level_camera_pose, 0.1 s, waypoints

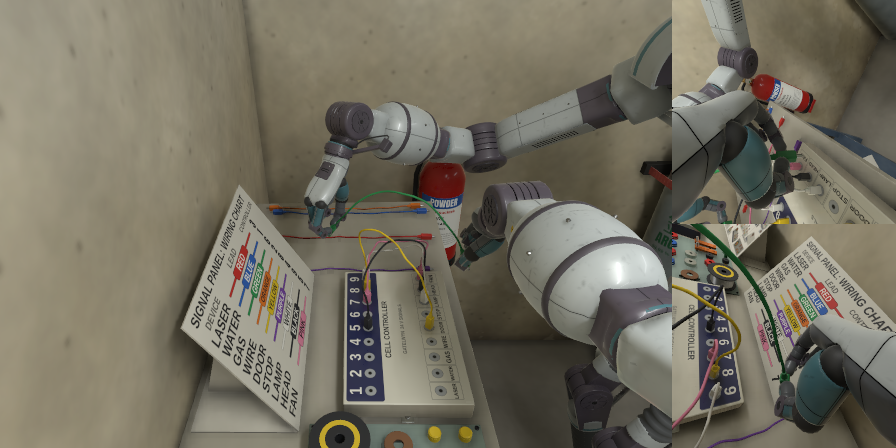R -33 608 865, 4 100 -3, -64 0 -77, 0, tips 22 43 133, 27 72 136, 9 56 79. L 236 597 743, -42 89 19, -41 0 -91, 0, tips 23 -43 133, 28 -71 136, 9 -56 79. Base. Camera 761, -2 56 83, 100 3 0
R492652466504600497436500423000t500500500i500500500m500500500 L559649436458589519459500409000t500500500i500500500m500500500 B500500500

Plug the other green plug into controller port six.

R492651457518596481429500430000t501508496i501491495 L558649427454586523455500411000t501492497i501509495
